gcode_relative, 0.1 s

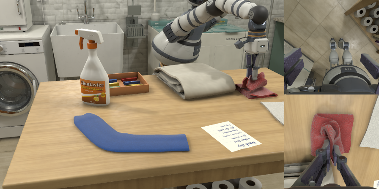R 523 -458 921, 8 -6 -100, 73 -68 10, 5. L 287 102 1062, 0 0 -100, 0 -100 0, 120. Camera 773 -1603 1296, -52 76 -39, 83 56 0

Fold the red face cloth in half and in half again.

T1 G91 G1 X-2.7 Y2.3 Z6.0 A0.0 B0.0 C0.0 S0.8
